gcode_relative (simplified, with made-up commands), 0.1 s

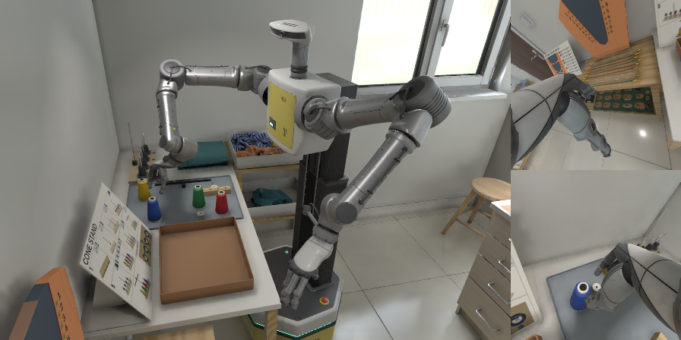R 619 -125 150, 30 15 -94, 46 -89 0, 30, tips 13 19 134, 16 82 136, 7 47 80, -11 43 71. L 378 619 213, 0 0 -100, -92 -40 0, 104, tips 9 10 133, 25 -112 135, 6 -113 135, -11 -113 131. Base. Camera 784 1187 948, -37 -79 -49, -91 42 2

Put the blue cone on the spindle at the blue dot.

T1 G91 G1 X1.6 Y0.4 Z-5.1 A0.0 B0.0 C0.0 S29.4
